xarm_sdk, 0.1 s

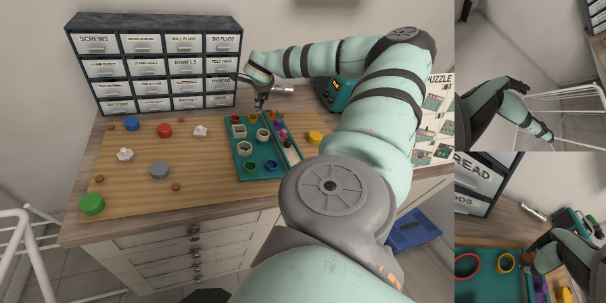R 370 -645 90, 0 0 -100, 11 -99 0, 9, tips 13 24 104, 13 54 105, 5 38 53. L 481 202 369, 0 0 -100, -100 0 0, 81, tips 13 10 103, 18 -89 104, 3 -90 105. Base. Head -52 42. Camera 94 -67 491, 39 -58 -71, -78 -62 7
right.set_servo_cartesian([370.3, -645.1, 90.5, -180.0, 0.1, 6.5])
right.set_gripper_position(97)
right.move_thumb(12.7, 23.9, 103.8)
right.move_index(12.8, 53.9, 105.1)
right.move_middle(5.5, 37.6, 53.1)
left.set_servo_cartesian([480.7, 201.5, 369.0, 180.0, 0.1, -89.9])
left.set_gripper_position(850)
left.move_thumb(12.7, 10.3, 103.3)
left.move_index(17.8, -89.0, 104.3)
left.move_middle(3.4, -89.5, 105.2)
base.move(0.0, 0.0, 0.0)
head.move(-51.5, 42.3)

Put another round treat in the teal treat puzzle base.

right.set_servo_cartesian([382.0, -636.8, 67.4, -180.0, 0.0, 6.6])
right.set_gripper_position(0)
right.move_thumb(13.0, 30.9, 102.0)
right.move_index(13.9, 47.1, 103.5)
right.move_middle(5.4, 37.1, 53.8)
left.set_servo_cartesian([480.9, 201.6, 368.9, 180.0, -0.1, -89.9])
base.move(0.1, 0.0, 0.0)
head.move(-51.4, 42.2)
